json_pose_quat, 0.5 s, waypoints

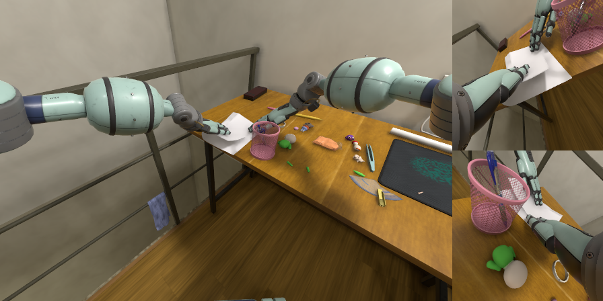R 678 -217 741, -4 -10 -99, 43 90 -11, 29, tips 55 104 74, 27 143 97, 4 154 102, -17 145 97. L 651 30 724, 2 -1 -100, -84 54 -2, 31, tips 56 -104 75, 27 -143 97, 5 -156 99, -17 -145 98. Camera 129 -4 1124, 78 -3 -62, -4 -100 0
{"right": {"position": [0.678, -0.217, 0.741], "rotation": [0.007, -0.220, -0.974, 0.054], "gripper": 0.029, "thumb": [0.055, 0.104, 0.074], "index": [0.027, 0.143, 0.097], "middle": [0.004, 0.154, 0.102], "ring": [-0.017, 0.145, 0.097]}, "left": {"position": [0.651, 0.030, 0.724], "rotation": [0.008, -0.480, 0.877, -0.009], "gripper": 0.031, "thumb": [0.056, -0.104, 0.075], "index": [0.027, -0.143, 0.097], "middle": [0.005, -0.156, 0.099], "ring": [-0.017, -0.145, 0.098]}}

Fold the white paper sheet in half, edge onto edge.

{"right": {"position": [0.676, -0.221, 0.732], "rotation": [0.018, -0.219, -0.973, 0.077], "gripper": 0.015, "thumb": [0.056, 0.104, 0.074], "middle": [0.004, 0.138, 0.116], "ring": [-0.017, 0.144, 0.098]}, "left": {"position": [0.651, 0.031, 0.729], "rotation": [0.001, -0.486, 0.874, -0.001], "gripper": 0.027, "thumb": [0.056, -0.103, 0.075], "index": [0.027, -0.143, 0.098], "middle": [0.002, -0.146, 0.109], "ring": [-0.021, -0.141, 0.101]}}
